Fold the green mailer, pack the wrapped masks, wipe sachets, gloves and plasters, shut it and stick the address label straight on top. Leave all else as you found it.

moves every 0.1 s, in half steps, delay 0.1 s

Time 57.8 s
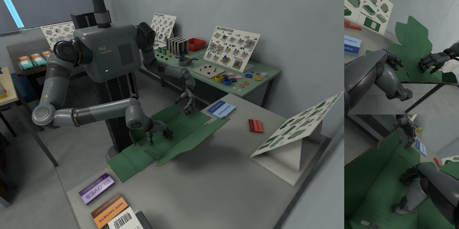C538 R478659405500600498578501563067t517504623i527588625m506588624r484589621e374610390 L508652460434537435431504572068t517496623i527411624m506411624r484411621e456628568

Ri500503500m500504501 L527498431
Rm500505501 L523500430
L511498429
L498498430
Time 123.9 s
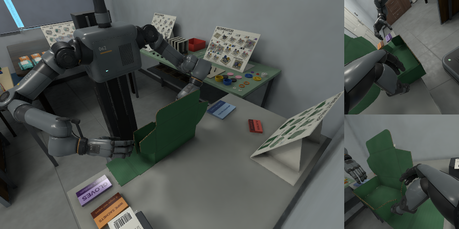C538 R446635376557553563580482442068t517504624i527589625m506589625r484589621e329603409 L511637435499600501574500567035t517479623i526428625m506428624r485428621e515618530

R495544479516530494500
R520562492509522501500
R543574508504514508500
R536550508
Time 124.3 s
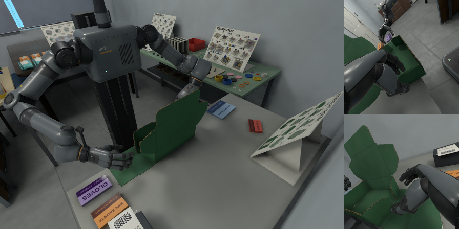C538 R447644373569546556568487428068t517504624i527589625m506589625r484589621e328607414 L510637435499600501574500567035t517479623i526428625m506428624r485428621e515618530

R515518503
hold
hold
L500500500
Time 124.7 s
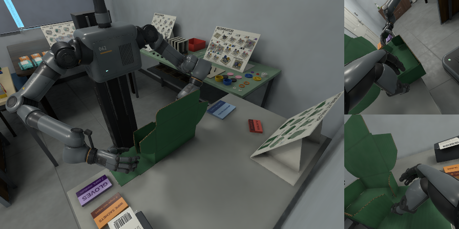C538 R452651374569547555566489426068t517504624i527589625m506589625r484589621e331609412 L511637435499600501574500567035t517479623i526428625m506428624r485428621e515618530

hold
L503500500
L503500500
hold
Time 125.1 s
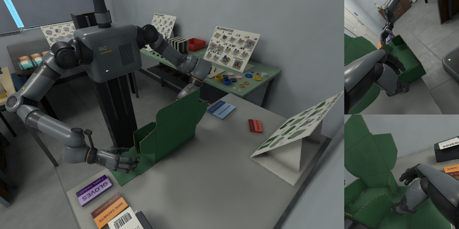C538 R452651374569547555566489426068t517504624i527589625m506589625r484589621e331609412 L511637435499600501574500567035t517479623i526428625m506428624r485428621e515618530

hold
L504512501
L508522503
L503522502
L500516500
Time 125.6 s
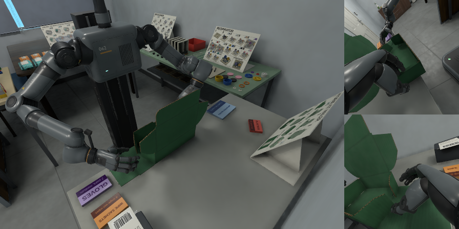C538 R452651374569547555566489426068t517504624i527589625m506589625r484589621e331609412 L512639435499600501575500567035t517479623i526428625m506428624r485428621e515619530

L500518500i500499500
L500524500i500498500
L500528500i500496500m500498501
L500532500
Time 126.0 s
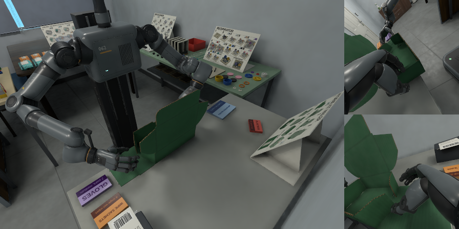C538 R451650374569547555566489426068t517504624i527589625m506589625r484589621e331609412 L512641435499600500574501567032t517479623i526431624m506429624r485428621e514619531

L502532501i501494502m500496502
Li501492502m500495503
Li501491502r500499500
Li501490503m500494504
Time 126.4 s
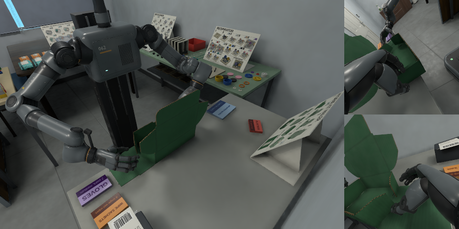C538 R451650374569547554566489426068t517504624i527589625m506589625r484589621e331609412 L511641435498600498574502567031t517479623i525433623m506431622r485428621e514619531

L500530500i501489503m500493504
R502502497 L498530496i501488503m500493504
L495530494i501487502m500493504
L493528493i501486502m500492504
L490528490i501484502m500490504
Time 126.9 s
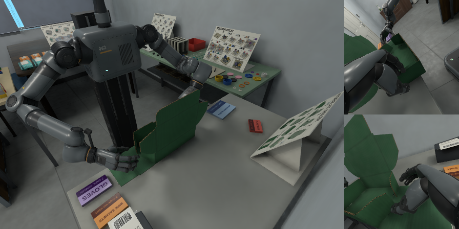C538 R451650374569547554566489426068t517504624i527589625m506589625r484589621e331609412 L511641435498600498574503567031t517479623i525433624m506431623r485427621e514620531

Li502483502
Li500502499m500495501
Li499508499m500498500
Li499509499m500499500
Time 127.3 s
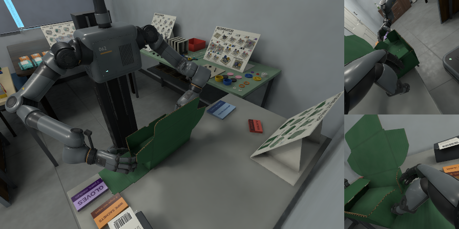C538 R452651373569547555566489426068t517504624i527589625m506589625r484589621e331609412 L510645433498600501575501567042t517479623i527418626m506423627r485427621e513620530

R502500501 L502498501m500501499
R503502500 Lm500503499e494504498
L500500500m500504498
Lm500504498
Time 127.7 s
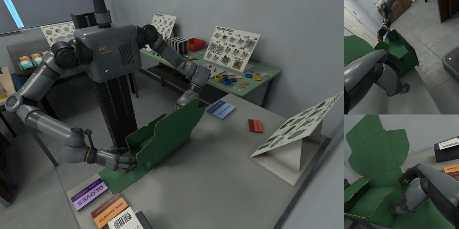C538 R451651374569547555566489426068t517504624i527589625m506589625r484589621e331609412 L510644433499600501575500567037t517479623i526427625m506423626r485427621e513620529

hold
hold
hold
R498500499 L490490490500498500500
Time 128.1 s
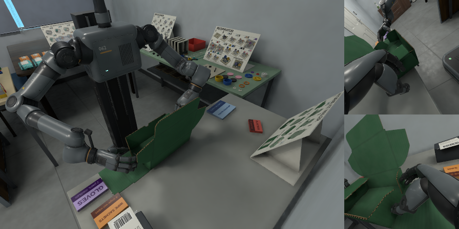C538 R452651374569547555566489426068t517504624i527589625m506589625r484589621e331609412 L510644434499600501574500567035t517479623i526428625m506427624r485427621e513621529

L480480483500496500500
L478474479500496500500
L478476479500496500500m500499501
L478476479500496500500
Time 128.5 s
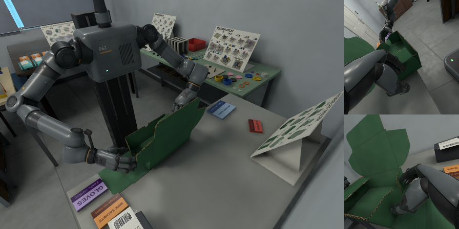C538 R452651374569547555566489426068t517504624i527589625m506589625r484589621e331609412 L507641431499600501573500568035t517479623i526428625m506428624r485427621e513621527

L478478482
L488486489500498500500
hold
L500500500
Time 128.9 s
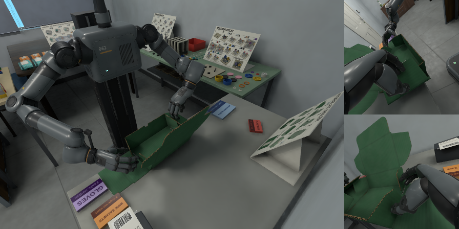C538 R452651374569547555566489426068t517504624i527589625m506589625r484589621e331609412 L503636427499600501572500570035t517479623i526428625m506427625r485427621e514620523

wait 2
L500500500i500499500
hold
L499498502
hold
L500500500
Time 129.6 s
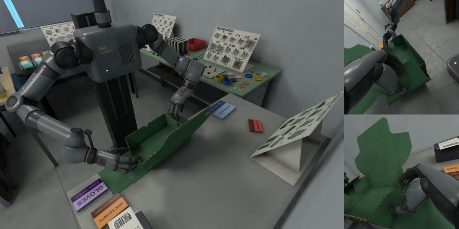C538 R452651374569547555566489426068t517504624i527589625m506589625r484589621e331609412 L503636427499600501571500570035t517479623i526428625m506427625r485427621e514620523

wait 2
R485494477499490504500 L504508515489500509500t500504500i500495500m500496500r500496500
R471486455499480509500 L510514531479500519500
R475474453497474510500 L511516540475500524500
R485466465496470512500 L511516537475500524500
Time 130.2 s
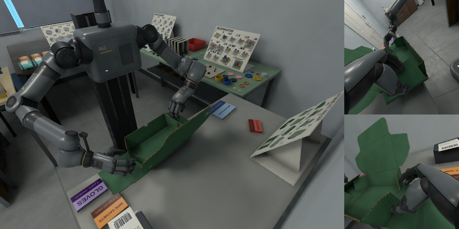C538 R448649369564549559571491431068t517504624i527589625m506589625r484589621e332609410 L503637430492599493571510570041t517482623i526424625m506425625r485424621e511623529

R494458471494468515500e531466446 L508518530477500525500
R500456476494466515500e537466445 L504518522477500525500i500501500
R504462483488466514500 L503518517475500524500
R506466495483468510500 L503518517475500524500
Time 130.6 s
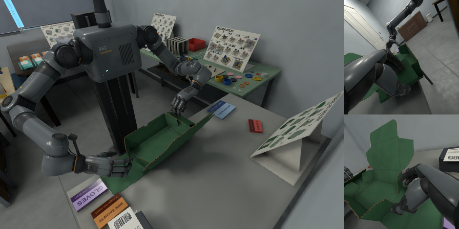C538 R446641363543557570586497450068t517504624i527589625m506589625r484589621e339603399 L504640436474593476567536566043t517483623i526423625m506424625r485423621e502628539

R509472504480470508500 L501518516477500525500
R512478511477472505500 L498516513477500525500
R512480514475472504500 L495514507475500524500
R511480515474470501500 L493512500475500524500
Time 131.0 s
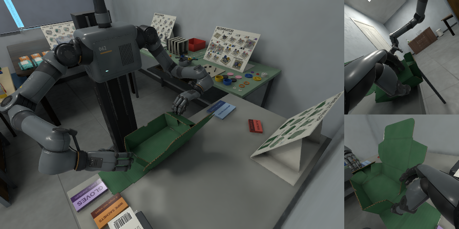C538 R447636363523569568596497471068t517504624i527589625m506589625r484589621e345599393 L504643439457581459558559557043t517483623i526424625m506423625r485423621e494632542

R511480515474470501500 L492510497478500524500
R512480514475472504500 L493510495479500522500
R512480514475472504500 L495506497485500514500m500500499
R511482515475472504500
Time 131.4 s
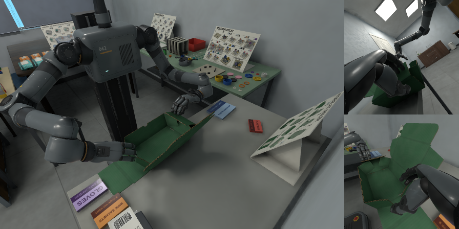C538 R449632366507582557600496493068t517504624i527589625m506589625r484589621e350596389 L502645438445564446545577545043t517483623i526424625m506423625r485423621e487636540

R512484518474470501500
R513486519474470501500
R520492527475472497500 Lm500500501
R526500533477472494500
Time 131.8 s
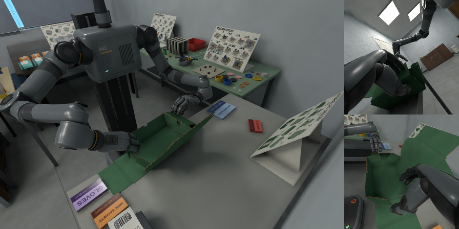C538 R451629368496590542599498513068t517504624i527589625m506589625r484589621e354594386 L502645438443561445543579543043t517483623i526424625m506423624r485423621e486636539

R528504537478470489500
R529504538478470489500
R528504540478470489500e516498494
R528506540477470491500e515500496
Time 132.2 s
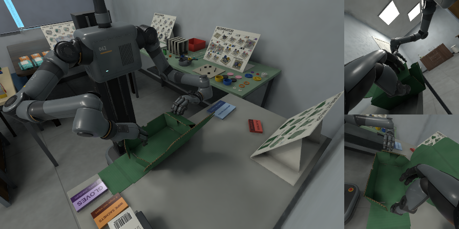C538 R457629375494597522593497538068t517504624i527589625m506589625r484589621e358595386 L502645438443561445544579543043t517483623i526424625m506423625r485423621e486636539

R527508538477472491500
R530516541480474491500
R536544543486478492500
R539576545490484493500 Lm500501499
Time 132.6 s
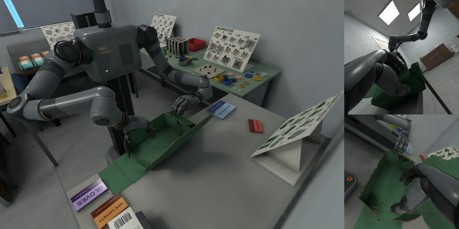C538 R463632383497600505582499557068t517504624i527589625m506589625r484589621e362596385 L502645438443561445544579543043t517483623i526424625m506423625r485423621e486636539

R533592536492490497500
R523594523492494501500
R511584513492498504500
R501568506
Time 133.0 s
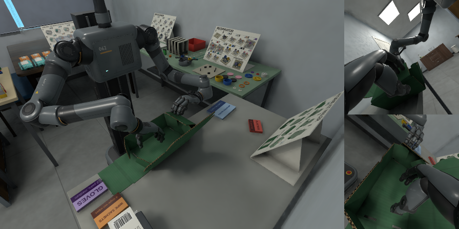C538 R471650391499600498577502564068t517504624i527589625m506589625r484589621e368604388 L502645438443561445544579543043t517483623i526424625m506424624r485423621e486636539

R499544502499500502500
R497524500
R496520499m500501500 Lm500500501
R496524499
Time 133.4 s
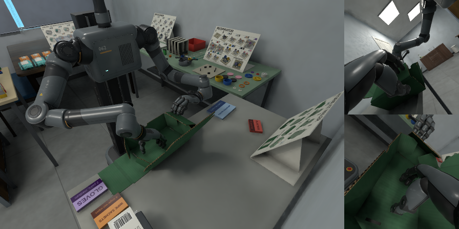C538 R471659391498600496576504564068t517504624i527589625m506588624r484589621e369607389 L502645438443561445544579543043t517483623i526424625m506424624r485423621e486636539

hold
Rm500502501
hold
hold
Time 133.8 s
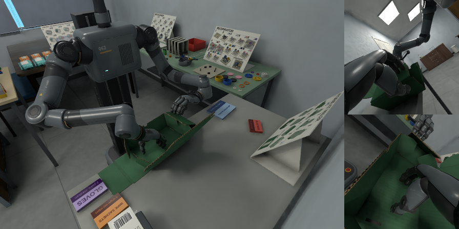C538 R471659391499600497577502564067t517504624i527589624m506588624r484589621e369608390 L501645438443561445544579543043t517483623i526424625m506424625r485423621e486636539

Rm500503501
Lm500500499
L503504495
hold
Rm500504502
Lm500500501
hold
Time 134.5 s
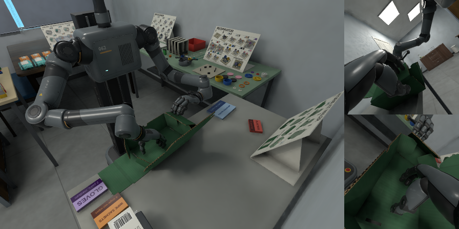C538 R471659391500600498577502564067t517504624i527589625m506588624r484589621e369608390 L502645438443561445544579543043t517483623i526424625m506423624r485423621e486636539

hold
Rm500505502 L495500489m500501500
L487498481
L483498476
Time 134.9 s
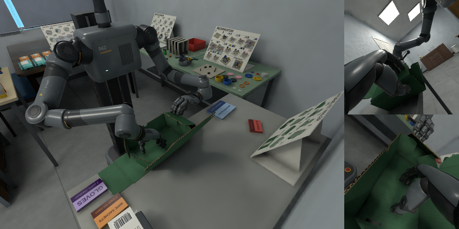C538 R471659391500600497577502564067t517504624i527588625m506588624r484589621e369608390 L501645437443561445544579543043t517483623i526424625m506423625r485423621e486636539

Rm500506502 L482498477m500501500
L482500477
Rm500507502 L482504477
Ri500501500m500507501 L483510478
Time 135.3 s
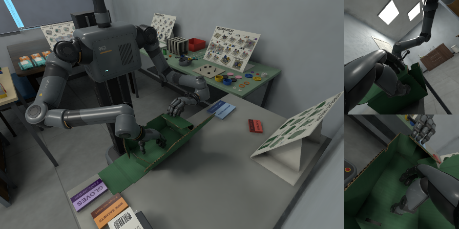C538 R471659391500600497577502564067t517504624i527588625m506588624r484589621e369608390 L496644432443561445544579543043t517483623i526424625m506423625r485423621e485637537

L485512480
R497524500i500502500 L490510486
Rm500508502 Lt500498500
L499506494502500501500t500496500i500502500r500505500
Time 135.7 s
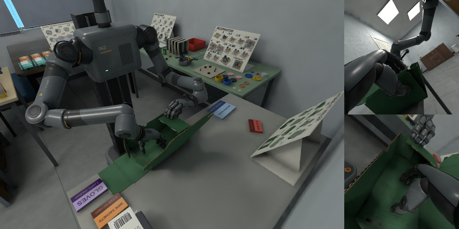C538 R471659391500600497577502564067t517504624i527589625m506588624r484589621e369608390 L494645430444561445544579543046t517484623i526422625m506422625r485423621e484637535

Lt501493499i500504499m500503499
Ri500502501
R497520500 L501506496r500501500
R497502500m500509501 L507502500498500503500i500503500
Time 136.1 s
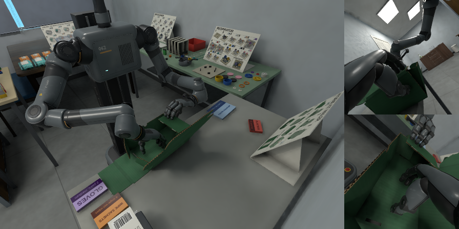C538 R471659391500600497577502564067t517504624i527588625m506588624r484589621e369608390 L494645430444562445544579544044t516484623i526423624m506422625r485426621e484637535

R497478500498502506500m500509501 L514498505
R498440496502504501500i500500499 L517496510
R495408489505508496500i500499499m500497499 L517496517t500495500i500504500r500502499
R487412481510516500500m500493499 L516498519m500504500
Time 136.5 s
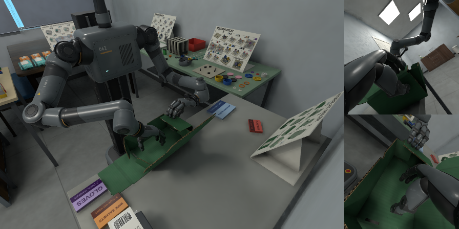C538 R471653391499600498578503563072t517504624i528590625m506597626r484589621e368606388 L496645431443560445543580543041t517481623i526424624m506423624r485426621e485637536

R480430473514522505500 L514502518m500503500r500501500
R475448465519524508500 L510504510t500499500
R472456463522526511500
R471460462522528513500m500499500 L500504500500500500500t500501500i500501500
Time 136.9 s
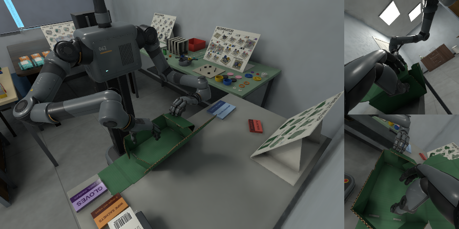C538 R466636385497599510587498549069t517504624i527589625m506590625r484589621e364600386 L499644434443560444543580542036t517478623i526427624m506424625r485428621e485637537

R472464463522528513500 Li500499500m500502500
R479476468524526507500 Lt500502500
R481490472527526504500 Lt500504501i500497500m500499500r500496500
R482498473528526502500
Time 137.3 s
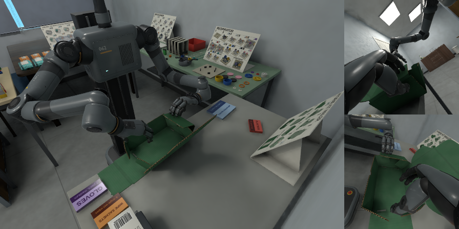C538 R461629379493596526595498532068t517504624i527589625m506589625r484589621e360597386 L499644434443560444543580542038t517479623i526426625m506424625r485428621e485637537

R484500474526524501500
R486500475526524501500e485498504 Lt500501500m500501500
R486500475528526502500 Lr500499500
R486500475528526502500
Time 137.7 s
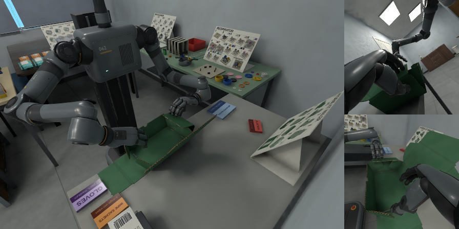C538 R457628374500588548599495510068t517504624i527589625m506589625r484589621e356597387 L499645434443560444543580542043t517483624i526424625m506422625r485424621e485637537

R484500474525526503500 Lm500502500
R483502476525526503500
R483502476526524501500
R483502478526524501500 Lm500503499
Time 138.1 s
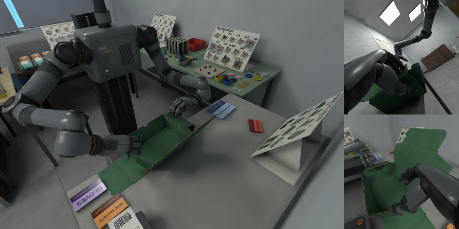C538 R454628369509577563599496490068t517504624i527589625m506589625r484589621e353598389 L499645434443560444543580542043t517483624i526423625m506422625r485423621e485637537

R485502480527526500500
R487506481525526496500
R490508483524526490500
R491510489523526489500
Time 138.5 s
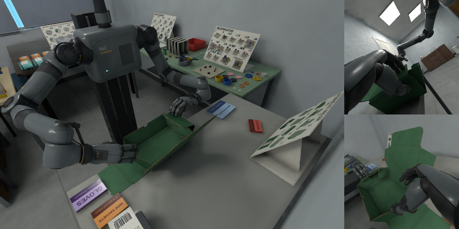C538 R451628365522565573596498473068t517504624i527589625m506589625r484589621e349599391 L499645434443560444543580542043t517483624i526423625m506423624r485423621e485637537

R491510491523526489500
R491510491524526487500
R491510489522526486500 Lm500503500
R491510489523528489500
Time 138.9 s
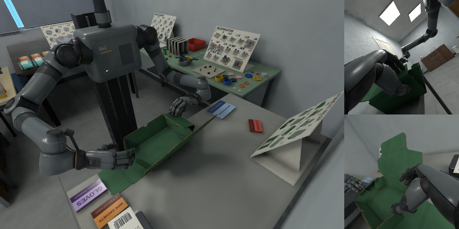C538 R450630363544547577588496452068t517504624i527589625m506589625r484589621e344604397 L499645434443560444543580542043t517483624i526423625m506423624r485423621e485637537

R493508490523528489500
R493508490524526487500e478516528
R493510493521524488500
R495508497512516494500 Lm500503500
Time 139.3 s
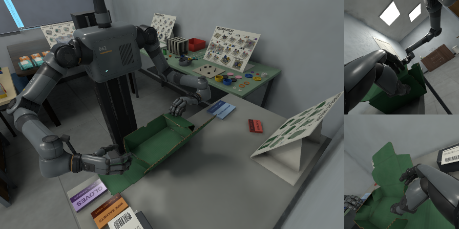C538 R449631361561531573577498436068t517504624i527589625m506589625r484589621e339608403 L499644434443560444543580542043t517483624i526423625m506423624r485423621e485637537

R498502499
hold
hold
Rt508490500i500505500m500509500r499509500
Rt509483498i501509499m500515499r499515498
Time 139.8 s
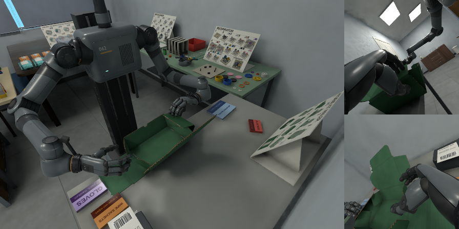C538 R449631360567526570572499431068t517504624i527589625m506589625r484589621e337609406 L499644434443560444543580542043t517483624i526423625m506423625r485423621e485637537

Rt508478495i502515497m500515499r499515497
Rt504480493i502515496m500515497r499515496
Rt502482492i502515495m500515496r499513496
Rt500487494i501512496m500513497r499510497
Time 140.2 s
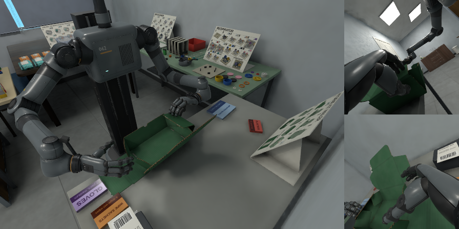C538 R449631360567526570572499431096t527479618i529607621m506609623r482610618e337609406 L499644434443560444543580542043t517483624i526423625m506423625r485423621e485637537

Ri501508497m500509498r499507498
Rt500495497i501506497m500506499r499505499
Ri501506497m500505499r500505499
Rm500505499r500505498
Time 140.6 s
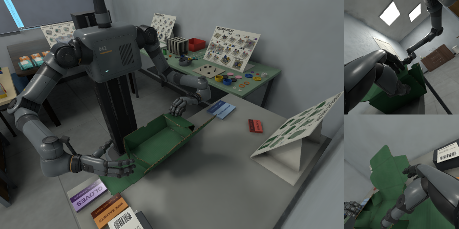C538 R449631360567526570572499431096t527473616i530618617m506622620r481620615e337609406 L499644434443560444543580542043t517483624i526423625m506423625r485423621e485637537

Rm500505499r500504498
Ri500502499m500504499
R505498503501500498500i500501500m500502500
R528490522506504495500m500501500
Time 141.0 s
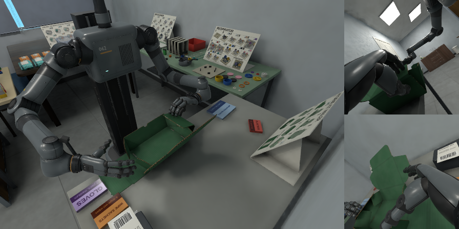C538 R449631360567526570572499431096t527470614i531623615m506628619r480624613e337609406 L499644434443560444543580542043t517483624i526423625m506423625r485423621e485637537

R553482543511508491500i500501500
R568494553515506486500 L500502500
R570510554516502484500i500502499
R543524540510500490500
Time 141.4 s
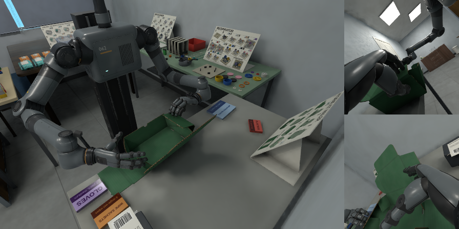C538 R460629369571514569570500429096t527469614i531623615m506628619r480624613e339613407 L499644434443560444543580542043t517483624i526423625m506423625r485423621e485637537

R510528527e505514513
R488520521i500499500e487500515 Lm500503499
R479508522e478498517
R484502516e484498513
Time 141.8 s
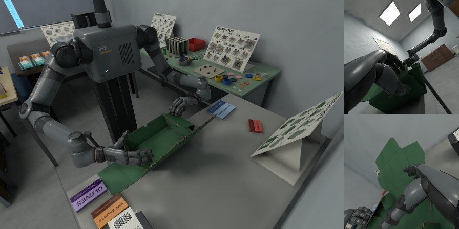C538 R462633375571510569570499428096t527469614i531623614m506628619r480625613e342618411 L499644434443560444543580542043t517483624i526423625m506424624r485423621e485636537

Ri500499501r500498502e494500505
R500504500i500498502 Lm500502500
Ri500499501
Ri500501499r500498502
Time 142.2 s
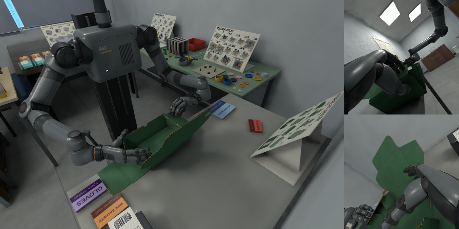C538 R461634377571510569570499428096t527469614i531622615m506628619r480625614e340618412 L499644434443560444543580542043t517483624i526423625m506424624r485423621e485637537

Ri500502498r500498501
Ri500503498r500499500
Ri500503498r500502498 Lm500501500
R498502503
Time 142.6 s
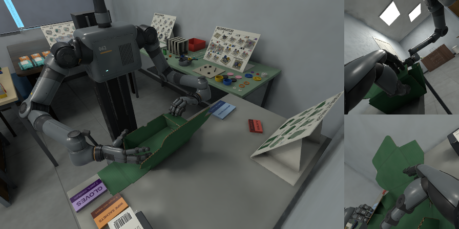C538 R461634377571510569570498429096t527469614i531621616m506628619r480624614e340618412 L499644434443560444543580542043t517483624i526423625m506424624r485423621e485637537

R488502514r500502498 L496500495
R477504523502502501500 L494500491500502500500
R470506528r500498501 L493500490
R472508526501500498500r500497503 L494498491500502500500
